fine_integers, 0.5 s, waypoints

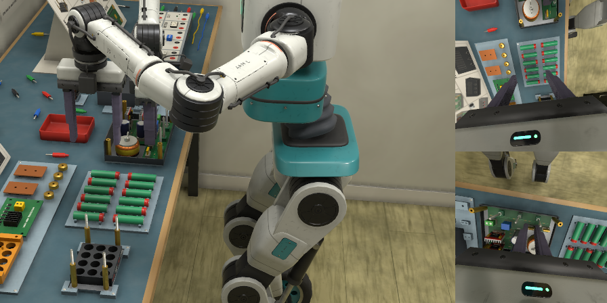R 353 88 40, 0 0 -100, 6 100 0, 18. L 446 297 163, 0 0 -100, -100 6 0, 80. Base. Camera 178 1660 984, -1 -85 -53, -100 -1 4
35290,8813,4037,-885,-31392,-1,1764,44570,29726,16309,-21528,22842,-31,8011,0,0,0

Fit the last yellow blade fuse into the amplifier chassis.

35284,8734,2558,-860,-31400,2,0,44605,29743,16262,-21533,22846,-27,8011,-5,4,0
